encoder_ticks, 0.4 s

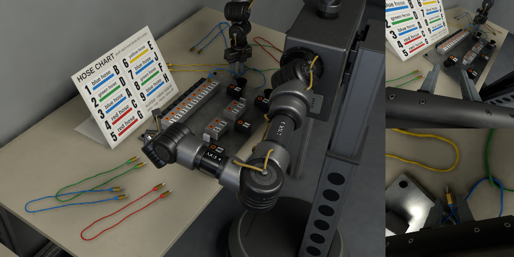R joints 93 35 -122 123 -62 -14 31, 402 -252 29, 0 0 -100, -60 -80 0, 28. L joints 129 101 -122 111 -58 44 -132, 385 436 250, 30 -81 -50, -94 -34 0, 40. Torso joints 790. Base. Camera -110 1389 1232, 30 -68 -67, -91 -41 1
3104,2449,655,3447,1338,1887,2395,28,3513,3197,658,3312,1387,2547,542,40,790,0,0,2048

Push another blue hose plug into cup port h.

3093,2449,653,3440,1343,1879,2388,28,3513,3197,658,3312,1387,2547,541,40,790,0,0,2048
